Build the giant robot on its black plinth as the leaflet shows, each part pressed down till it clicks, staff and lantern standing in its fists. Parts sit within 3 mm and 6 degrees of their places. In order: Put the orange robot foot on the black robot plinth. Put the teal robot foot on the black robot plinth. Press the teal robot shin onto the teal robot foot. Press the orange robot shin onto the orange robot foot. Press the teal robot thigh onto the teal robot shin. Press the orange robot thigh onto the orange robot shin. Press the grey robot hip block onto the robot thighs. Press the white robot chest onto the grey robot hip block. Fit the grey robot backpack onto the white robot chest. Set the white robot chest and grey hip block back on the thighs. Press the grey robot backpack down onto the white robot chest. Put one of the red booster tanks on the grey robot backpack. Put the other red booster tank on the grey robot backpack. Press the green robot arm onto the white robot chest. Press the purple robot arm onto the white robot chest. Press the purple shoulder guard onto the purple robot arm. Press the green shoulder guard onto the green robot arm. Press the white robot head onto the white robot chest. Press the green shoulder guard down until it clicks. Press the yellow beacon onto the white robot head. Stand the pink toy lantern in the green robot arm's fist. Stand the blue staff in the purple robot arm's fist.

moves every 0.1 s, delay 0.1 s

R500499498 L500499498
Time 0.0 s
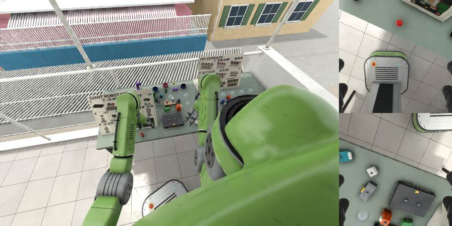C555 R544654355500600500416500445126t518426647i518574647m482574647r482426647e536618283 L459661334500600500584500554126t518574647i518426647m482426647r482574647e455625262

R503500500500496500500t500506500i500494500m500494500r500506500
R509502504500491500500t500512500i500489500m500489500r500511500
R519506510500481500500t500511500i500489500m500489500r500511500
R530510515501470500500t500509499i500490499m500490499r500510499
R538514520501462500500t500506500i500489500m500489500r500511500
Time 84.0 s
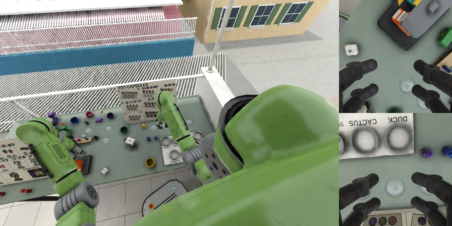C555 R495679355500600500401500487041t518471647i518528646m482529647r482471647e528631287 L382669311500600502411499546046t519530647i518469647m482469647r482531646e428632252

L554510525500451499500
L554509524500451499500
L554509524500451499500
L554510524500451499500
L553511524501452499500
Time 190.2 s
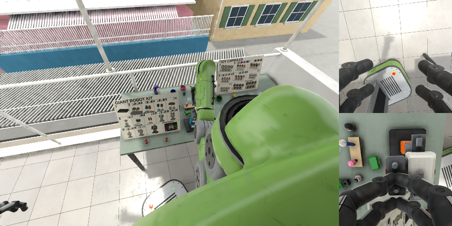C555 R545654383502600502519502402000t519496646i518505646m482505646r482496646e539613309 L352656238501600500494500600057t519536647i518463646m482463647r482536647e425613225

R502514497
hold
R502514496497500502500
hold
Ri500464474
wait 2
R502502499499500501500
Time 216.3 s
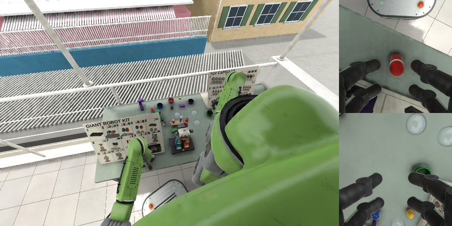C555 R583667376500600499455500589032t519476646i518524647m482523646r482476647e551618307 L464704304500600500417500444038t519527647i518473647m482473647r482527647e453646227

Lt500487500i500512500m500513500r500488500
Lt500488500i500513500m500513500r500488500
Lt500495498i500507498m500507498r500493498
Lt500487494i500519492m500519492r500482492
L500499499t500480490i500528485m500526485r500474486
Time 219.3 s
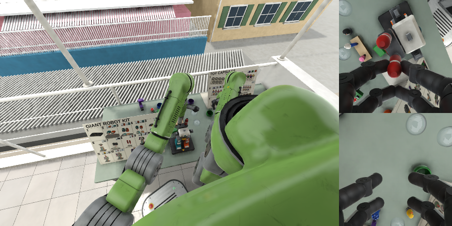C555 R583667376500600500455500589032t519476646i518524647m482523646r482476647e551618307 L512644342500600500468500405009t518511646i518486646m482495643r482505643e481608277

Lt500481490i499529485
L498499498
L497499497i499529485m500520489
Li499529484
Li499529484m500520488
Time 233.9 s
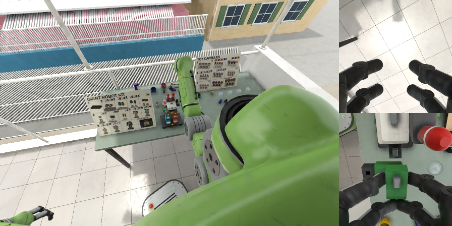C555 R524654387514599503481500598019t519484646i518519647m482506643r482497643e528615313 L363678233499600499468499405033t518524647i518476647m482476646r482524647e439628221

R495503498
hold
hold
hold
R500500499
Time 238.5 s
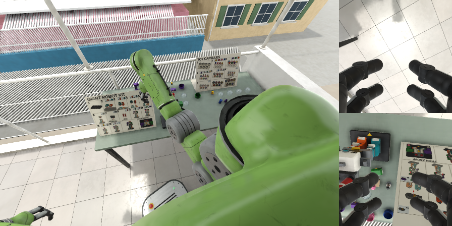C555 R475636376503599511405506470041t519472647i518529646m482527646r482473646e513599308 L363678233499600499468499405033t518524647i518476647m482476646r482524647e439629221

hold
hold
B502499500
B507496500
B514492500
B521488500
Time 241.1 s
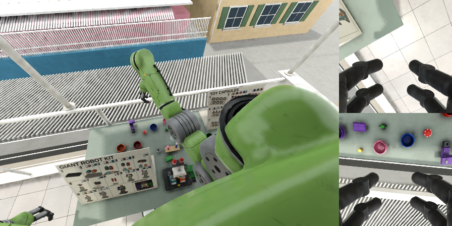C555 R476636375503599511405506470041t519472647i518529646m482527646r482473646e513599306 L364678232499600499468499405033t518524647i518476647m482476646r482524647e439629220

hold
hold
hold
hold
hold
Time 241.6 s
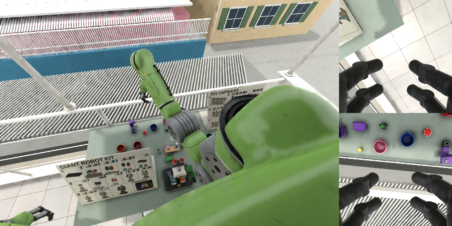C555 R475636376503599511405506470041t519472647i518529646m482527646r482473646e513599308 L363679234499600500468499405033t518524647i518476647m482476646r482524647e439629222

hold
hold
hold
R495502497500494500500t499498500i500502500m500503500r500497500
R487507496500486499500
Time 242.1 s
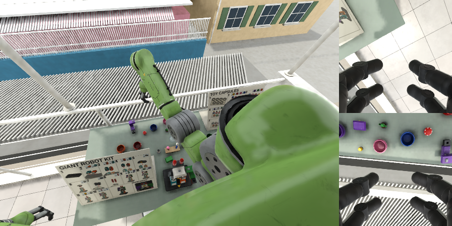C555 R475636376503599511405506469041t519472647i518529646m482528646r482473646e513599308 L363678233499600499468499405033t518524647i518476647m482476646r482524647e439629221

R476514493499474498500t500498500i500502500m500503500r500497500
R466520491499463498500
R458524489499455498500
R454526487500451497500
R453527486501449497500
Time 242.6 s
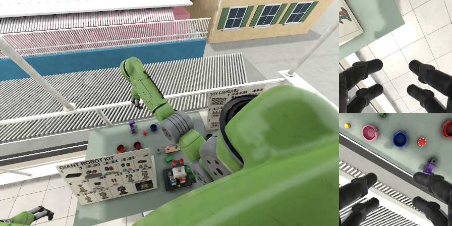C555 R458646372501599510442509419045t519469647i518531646m482531646r482469646e505602308 L363679233499600499468499405033t518524647i518476647m482476646r482524647e439629221

R454528487502450498500
R458532488502454499500e481505499
R464537490502461500500e484505500
R473541492502470500500e487511500 Le499499500
R482540494502479501500
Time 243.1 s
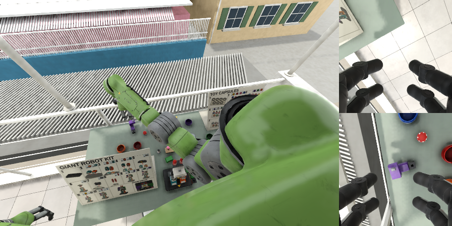C555 R435664366497599511521512403045t519469647i518531646m482531646r482469646e495605308 L364678233499600499468499405033t518524647i518476647m482476646r482524647e439628221

R490532497501487501500
R496521498501493501500
R499509499501497501500
R501503499
hold
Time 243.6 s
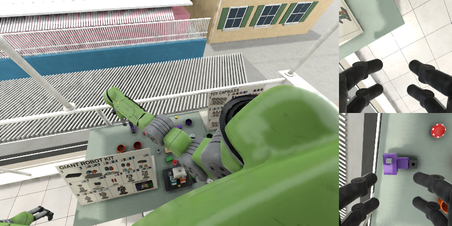C555 R430676365495599512538513408045t519469647i518531646m482531646r482469646e493608308 L364678233499600499468499405033t518524647i518476647m482476646r482524647e439628221

hold
hold
hold
R502499501
hold
hold
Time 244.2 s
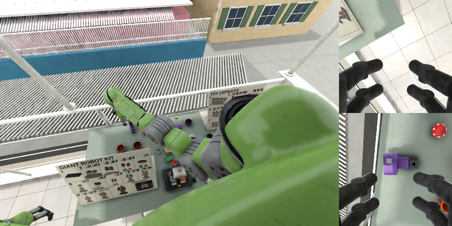C555 R430676365495599512538513408045t519469647i518531646m482531646r482469646e493608308 L363678233499600499468499405033t518524647i518476647m482476646r482524647e439628221

hold
R501505503
R500513506
R499522509
R499529511
R500531508
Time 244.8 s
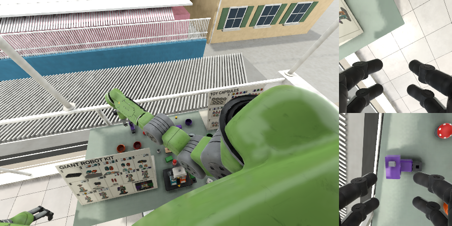C555 R429684368495599512538512408045t519469647i518531646m482531647r482469646e490610312 L363678233499600499468499405033t518524647i518476647m482476646r482524647e439628221

R501529504500500501500
R501521501
R501512499
R501505499
hold
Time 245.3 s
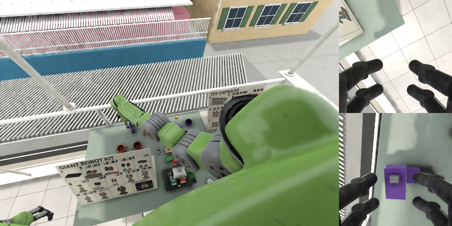C555 R429696370495599511538512408045t519469647i518531646m482531647r482469646e489612314 L364678233499600499468499405033t518524647i518476647m482476646r482524647e439628221

hold
hold
Rt500504500i500498500m500497500r500503500
Rt500509500i500492500m500492500r500508500
Rt500513500i500488500m500488500r500512500
Rt500513500i500488500m500488500r500512500
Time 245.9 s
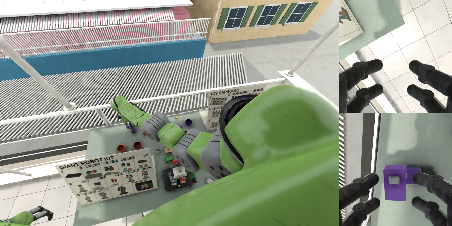C555 R429696370495599512538513408035t519476647i518526646m482526647r482474647e489612314 L364678233499600499468499405033t518524647i518476647m482476646r482524647e439628221

Rt500511500i500488500m500488500r500512500
Rt500502499i500498500m500498500r500502500
Rt500511494i500483493m500488494r500512494
Rt500522488i500469484m500475486r500525486
R502498500t500528484i500461477m500468480r500532480
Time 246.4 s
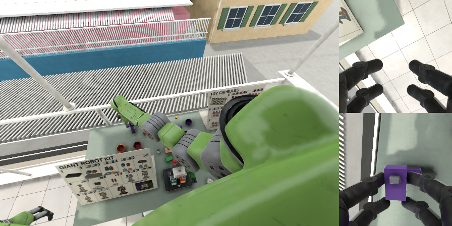C555 R429696370495599511538513408021t519483647i518520647m482511644r482490644e489612314 L364678233499600499468499405033t518524647i518476647m482476646r482524647e439628221

R502494500t500528485i500462478m500477486r500522486
R502489499t500528486i500461478m500477487r500523487
R502480497
R502471495
R502464493e504488494 Le499501500
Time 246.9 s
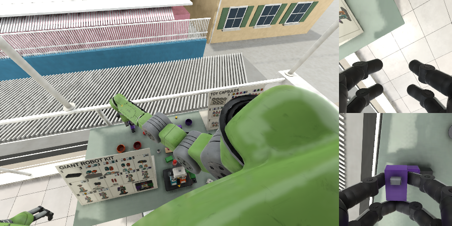C555 R429689369495599512538513408019t519484646i518519646m482505641r482495641e491611311 L364678233499600499468499405033t518524647i518476647m482476646r482524647e439628221

R503461492
R503458494
R502457497
R500452502
R500449506
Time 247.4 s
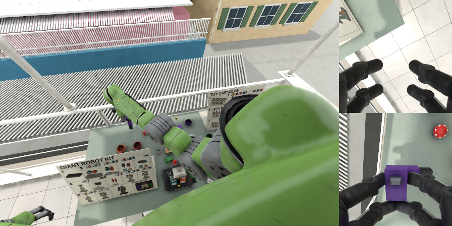C555 R430669366494599512538513408019t519484646i518519646m482505642r482495641e492604309 L363679233499600499468499405033t518524647i518476647m482476646r482524647e439629221

R500455508e493481509
R500466507
R501480504
R501491502
Ri500460477m500477485r500523485
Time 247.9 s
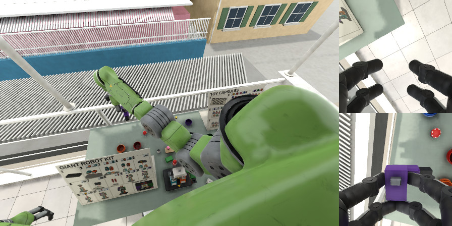C555 R429651369495599512537513408019t519484646i518519646m482505642r482495641e491597312 L364679233499600499468499405033t518524647i518476647m482476646r482524647e439629221

hold
hold
B499498500
B494491500
B488480500
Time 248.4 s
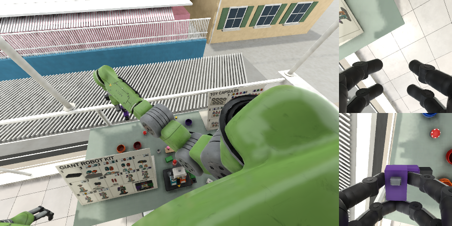C555 R429650370495599512538513408019t519484646i518519646m482505641r482495641e492597312 L364679233500600499468499405033t518524647i518476647m482476646r482524647e441629221

B482470500
B477462500
B472454500
B468448500
B467446500
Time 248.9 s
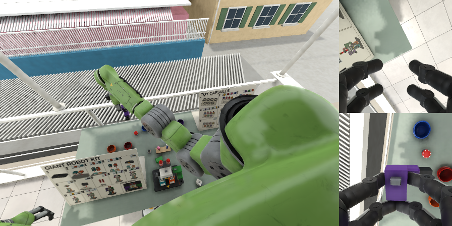C555 R430650370495599512537513408019t519484646i518519646m482505641r482495641e495597312 L365678233499600499468499405033t518524647i518476647m482476646r482524647e444629221

B466445500
B467445500
B469449500
B471453499
B475459499
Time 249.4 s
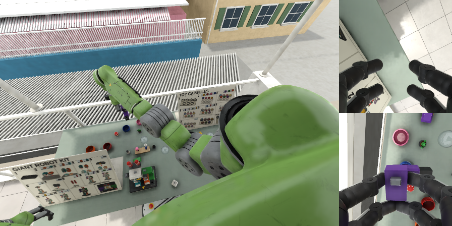C555 R429650370495599512538513408019t519484646i518519646m482505641r482495641e493597312 L363678233499600499468499405033t518524647i518476647m482476646r482524647e441629221

B480467500
B486477500
B492487500
hold
hold
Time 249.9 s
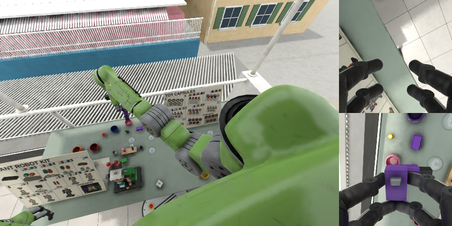C555 R428650370494599511537513408019t519484646i518519646m482505641r482495641e488597312 L362678233499600499468499405033t518524647i518476647m482476646r482524647e436629221

hold
hold
R505498499
hold
hold
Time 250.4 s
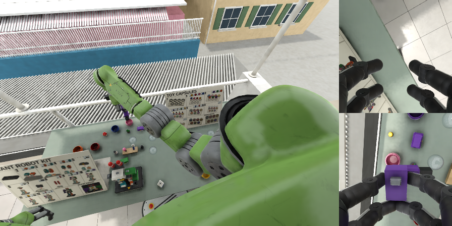C555 R430650370495599512538513408019t519484646i518519646m482505641r482495641e491597312 L364679233499600499468499405033t518524647i518476647m482476646r482524647e440629221

hold
hold
R497498492
R494497483500501501500
R489494470500502502500
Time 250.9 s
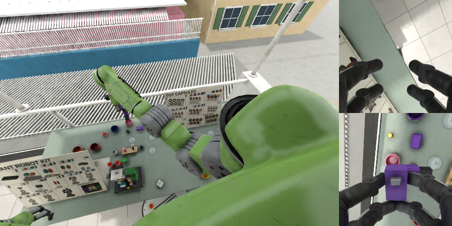C555 R428650367495599512537513408019t519484646i518519646m482505641r482495641e491597310 L364679233499600499468499405033t518524647i518476647m482476646r482524647e439629221

R486492458499503502500t499527487i501460476r500523486
R484491447499503502500
R483492441499503502500
R484492440498503502500
R487492439498503503500
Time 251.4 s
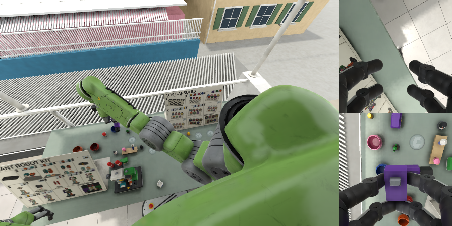C555 R419646342491599511532514406019t518484646i518519646m482505641r482495641e491601297 L363679233499600499468499405033t518524647i518476647m482476646r482524647e439629221

R492492438498504503500
R496493437498504502500
R499493437498503502500
R502494437499503503500e510504475
R505497437499503503500e513505476
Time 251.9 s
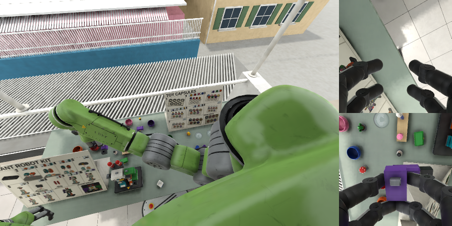C555 R415642308487599510525513404019t518484646i518519646m482505641r482495641e496604282 L364679233499600499468499405033t518524647i518476647m482476646r482524647e439629221

R508502438498503502500e514508478
R510513445498503502500e515512481
R511522454499503502500
R512528468499502501500
R512528481
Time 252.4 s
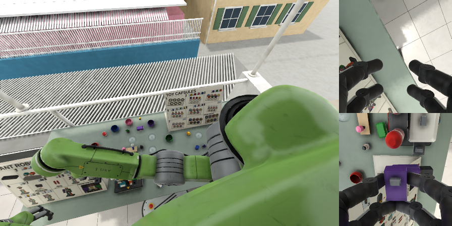C555 R419648280483598510519514403019t518484646i518519646m482505641r482495641e504611273 L363678234499600499468499405033t518524647i518476647m482476646r482524647e439629222

R511521491
R510512498
hold
R503501500
hold
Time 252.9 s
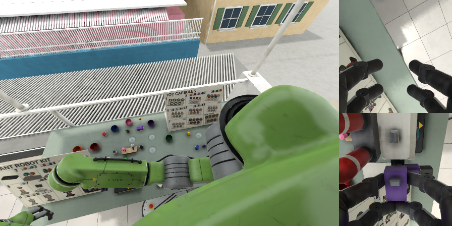C555 R423656276483598510519513403019t518484646i518519646m482505641r482495641e508615272 L363678234499600499468499405033t518524647i518476647m482476646r482524647e439629221

hold
R502500500499501498500
R502502501497502493500
R502506502496501492500
R502511501
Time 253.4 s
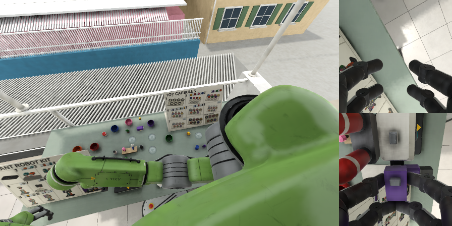C555 R423657277489599507518509402019t518484646i518519646m482505641r482495641e504613273 L363678234499600499468499405033t518524647i518476647m482476646r482524647e439629222

R502511500
R502507499
R502504499
R502505500
R502506500i499460477
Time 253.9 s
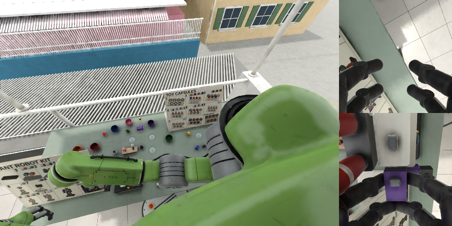C555 R423661277491599506518507402019t518484646i518519646m482505641r482495641e504615273 L363678234499600499468499405033t518524647i518476647m482476646r482524647e439629222

R502508500t501528486i499461477
R502508500i499461477
R502509500i498461477
Ri498461478
Ri498462478
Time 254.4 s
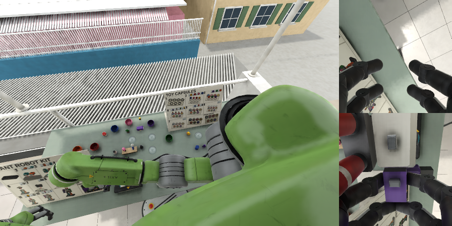C555 R423662277491599506518507402019t519483646i518518645m482505641r482495641e504615273 L363678234499600500468499405033t518524647i518476647m482476646r482524647e438629222

Ri498462479
Ri498462479
Ri498462479
R501500500t500515495i499479492m500488494r500512494
R502500501t499500500i500499500m500499500r500501500
R503501501t500499500i500501500m500501500r500499500
R503499500t500499500i500501500m500501500r500499500
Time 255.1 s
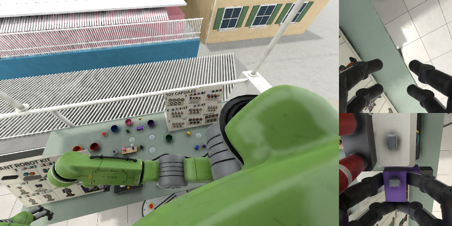C555 R423661277492599506518507402023t518481647i518520645m482507642r482493642e504615273 L363678234499600499468499405033t518524647i518476647m482476646r482524647e439629222

R502498500t500499499i500501499m500501499r500499499
R502497500t500498500i500501500m500502500r500498500
R502494500t500491499i500509500m500513502r500487502
R501491500i500511501m500517504r500483504
R501485500t500494500i500508501m500516503r500484503
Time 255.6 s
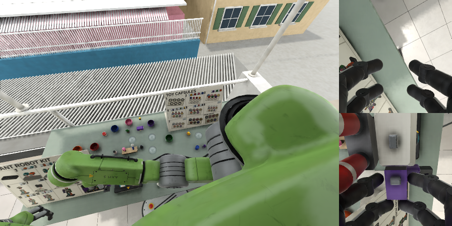C555 R423659277491599506518507402038t518474646i518528646m482517644r482483644e504614273 L363678234499600499468499405033t518524647i518476647m482476646r482524647e439629222

R500477501i500502501m500510502r500490502
R498471507i500498500
R494469516i500497500m500503501r500497501
R489471527500500499500e481483510
R485476539
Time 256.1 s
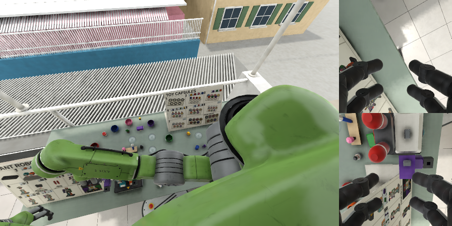C555 R421646282491599505518507402041t518472647i518529646m482527646r482473646e501608274 L363678234499600499468499405033t518524647i518476647m482476646r482524647e439629222

R484482548499500499500
R486489552499500499500
R491497554499500499500
R496505554500500499500e486492524
R501514552500500499500e492498523
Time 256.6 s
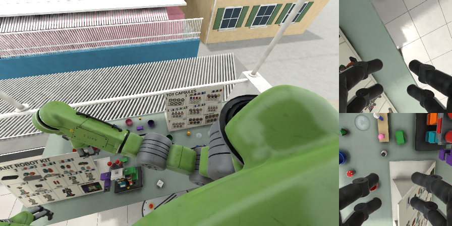C555 R414641311495600503518504402040t518472647i518528646m482528647r482473647e489599287 L364678233499600499468499405033t518524647i518476647m482476646r482524647e439629221

R505524549e497505522
R510531546500499500500e500514520 Le499500500
R514534543500499499500
R518536541
R522536540500500500500
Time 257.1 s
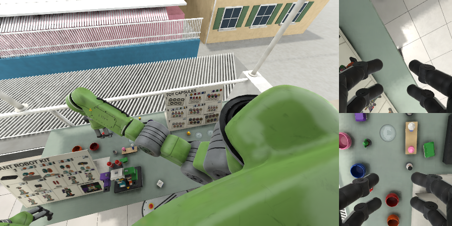C555 R419656336497600502519502402040t518472647i518528646m482528647r482473647e488603299 L364677233499600499468499405033t518524647i518476647m482476646r482524647e439628221

R526537538500500500500
R528537536500500500500
R531536534500500499500
R533535532
R534534529
